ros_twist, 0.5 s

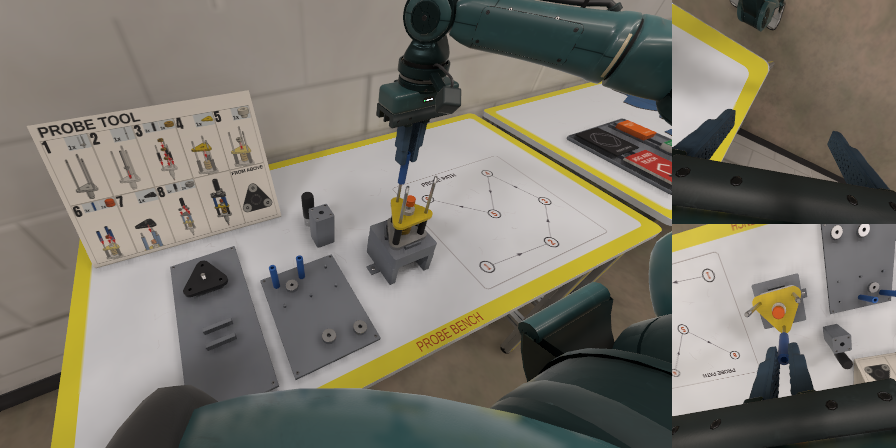R 463 -344 1056, 0 0 -100, 1 100 0, 12. L 278 361 967, 0 -1 -100, -29 96 -1, 110. Base. Head -26 46. Camera 102 -35 1357, 63 -30 -72, -43 -90 0

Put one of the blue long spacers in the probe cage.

right_twist: {linear: {x: 0.000, y: 0.000, z: -0.024}, angular: {x: 0.00, y: 0.00, z: 0.00}}
right_gripper: {position: 0.000}
left_twist: {linear: {x: 0.000, y: 0.000, z: 0.000}, angular: {x: 0.00, y: 0.00, z: 0.00}}
left_gripper: {position: 0.110}
cmd_vel: {linear: {x: 0.000, y: 0.000}, angular: {z: 0.000}}
head: {pan: 0.00, tilt: 0.00}
